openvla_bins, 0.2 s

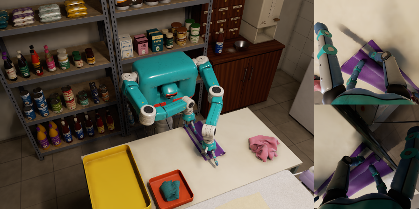R 222 142 1802, 14 72 67, 92 -35 18, 18, tips 0 -16 123, 96 0 108, 0 16 123, -96 0 109. L 319 303 1610, 14 73 67, -92 34 -18, 18, tips 0 16 123, 94 0 110, 0 -16 123, -96 0 108. Base. Camera 1307, -2 -76 -64

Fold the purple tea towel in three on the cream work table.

125 129 127 126 124 132 37 128 128 128 128 128 128 128 128 128 128 128 128 124 128 127 127 124 133 38 128 128 128 128 128 128 128 128 128 128 128 128 128 128 128
